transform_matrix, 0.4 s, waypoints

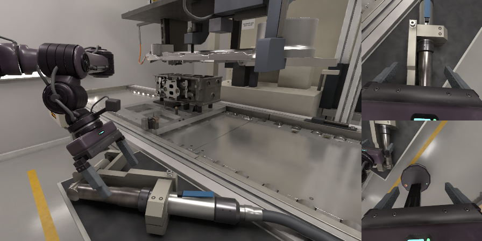R 340 -133 344, 0 0 -100, 0 -100 0, 110. L 478 66 98, 49 -11 -86, -22 -98 0, 110. Camera 631 -294 357, -2 94 -33, 100 2 -1
right matrix: 1.000 0.003 -0.001 0.340 0.003 -1.000 0.000 -0.133 -0.001 0.000 -1.000 0.344; gripper: 0.110
left matrix: 0.843 -0.218 0.491 0.478 -0.188 -0.976 -0.110 0.066 0.503 0.000 -0.864 0.098; gripper: 0.110

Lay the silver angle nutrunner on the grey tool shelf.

right matrix: 1.000 0.003 -0.002 0.340 0.003 -1.000 -0.001 -0.133 -0.002 0.001 -1.000 0.344
left matrix: 0.847 -0.216 0.486 0.462 -0.189 -0.976 -0.106 0.071 0.498 -0.002 -0.867 0.123
